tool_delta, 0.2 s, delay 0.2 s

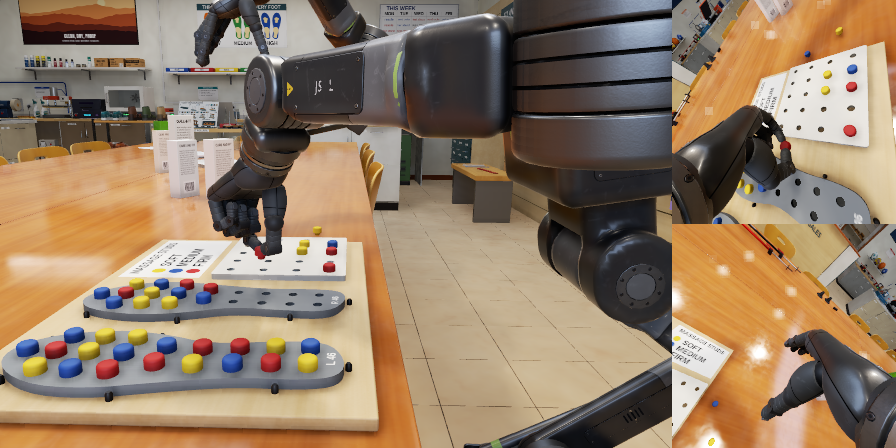R -180 -93 901, 0 100 0, -100 0 6, 96, tips 15 -12 123, 21 106 124, 4 106 125, -13 107 122, -28 104 102. L -96 176 589, 0 100 0, 59 0 -81, 4, tips 18 -33 106, 18 -60 109, 7 -45 63, -10 -43 56, -22 -42 51. Camera 230, 0 22 97, 100 -1 0

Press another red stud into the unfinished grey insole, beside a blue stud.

R500500500500500500500 L447539503500500519496t500493497i502508495m500500500r500500500l501501501
